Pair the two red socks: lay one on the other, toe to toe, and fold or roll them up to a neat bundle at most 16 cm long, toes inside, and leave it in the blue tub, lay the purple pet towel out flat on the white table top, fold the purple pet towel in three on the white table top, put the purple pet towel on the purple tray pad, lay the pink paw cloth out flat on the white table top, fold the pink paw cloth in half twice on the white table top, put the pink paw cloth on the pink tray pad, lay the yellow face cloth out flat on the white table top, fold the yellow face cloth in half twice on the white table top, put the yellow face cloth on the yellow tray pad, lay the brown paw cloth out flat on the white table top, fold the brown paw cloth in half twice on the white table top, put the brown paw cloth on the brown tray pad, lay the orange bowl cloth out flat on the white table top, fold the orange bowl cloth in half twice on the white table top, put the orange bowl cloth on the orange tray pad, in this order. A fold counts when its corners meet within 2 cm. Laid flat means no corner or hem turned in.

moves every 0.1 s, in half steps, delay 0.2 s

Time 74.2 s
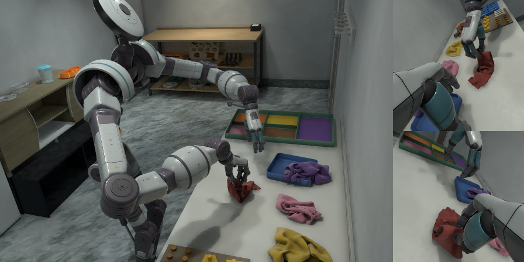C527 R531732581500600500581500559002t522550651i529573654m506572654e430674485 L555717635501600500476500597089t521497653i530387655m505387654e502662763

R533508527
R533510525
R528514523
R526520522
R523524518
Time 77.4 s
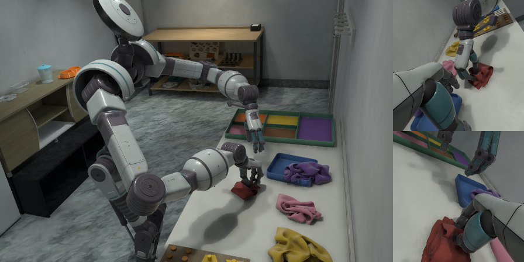C527 R546746594500600500581500559009t522545652i530575654m506575654e445683498 L555717635501600500476500597089t521497653i530387655m505387654e502662763

R502490502t500488501i500505500m500505500
R498480500t500486500i500507500m500507500
R493452497t501484500i500510500m500509500
R490426490500502500500t501488499i500509500m500509500
R485428484500506500500t500498500
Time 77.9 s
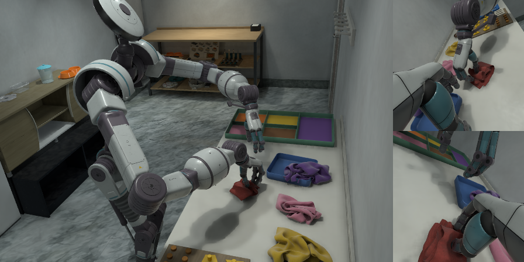C527 R547743595500600500581500559032t521530653i530582655m506582654e446681497 L555717635501600500476500597089t521497653i530387655m505387654e502662763

R480450479500510500500t500503500
R475464472500512502500t500505500
R469468461500514502500t500503500
R463470450500514500500
R458474442500512500500
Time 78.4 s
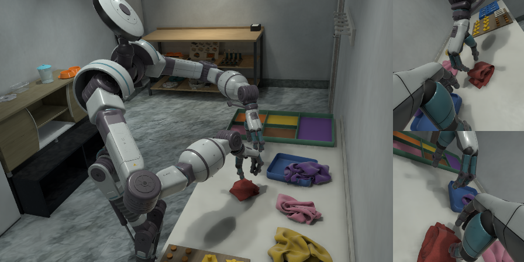C527 R542728589500600500585500552043t522526653i530589655m506590654e440674490 L555717635501600500476500597089t521497653i530387655m505387654e502662763

R452476433500512500500
R449480428500514502500
R448486424500514502500
R448492424500512502500
R456496435498508500500
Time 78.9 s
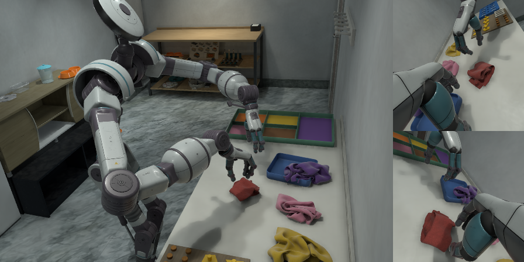C527 R530721572500600501591499541043t522527653i530589655m506590654e422663479 L555717635501600500476500597089t521497653i530387655m505387654e502662763

R467498451498506500500
R481500473
hold
hold
hold
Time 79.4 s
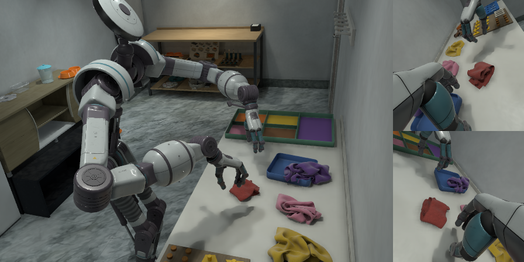C527 R521720559500600500593500536043t522527653i530589655m506590654e411655473 L555717635501600500476500597089t521497653i530387655m505387654e502662763

L506498497498494498500t500499500
L510498496493488497500t500498500i500501500m501502500
L516498497489482494500t500497500m501501500
R500500500 L522498496486478492500t500489501i500507501m500504500
L526500496486474490500t500498500i500502500
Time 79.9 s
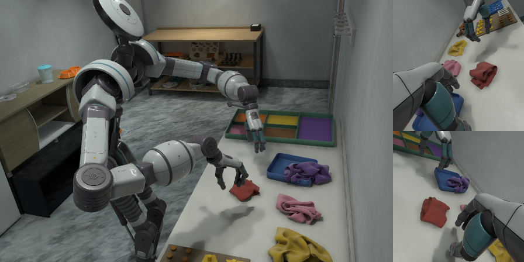C527 R521720560500600500593500536043t522527653i530589655m506590654e411656474 L556717635502600497471503595088t521496653i530388655m506388654e501663765

L527500493484472491500t500496500i500504500m500505500
L525500494484472489500t500499499i500502499m500505500e481520509
L525500492484472489500t500497500i500504500m500505500
L525500492484470489500t500496500i500505500m500505500
L523500490484470489500t500496500i500503500m500501500
